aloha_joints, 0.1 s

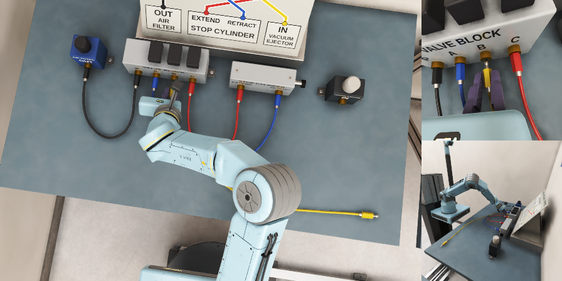R joints 11 58 51 111 66 -66 140, 654 195 43, 79 1 -62, 1 -100 -1, 14. Torso joints 513. Camera 389 55 1105, 14 2 -99, 14 -99 0
[0.200, 1.007, 0.895, 1.930, 1.161, -1.151, 2.438, 0.20, 0.513]

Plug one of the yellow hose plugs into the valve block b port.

[0.200, 1.012, 0.894, 1.914, 1.159, -1.138, 2.423, 0.00, 0.513]
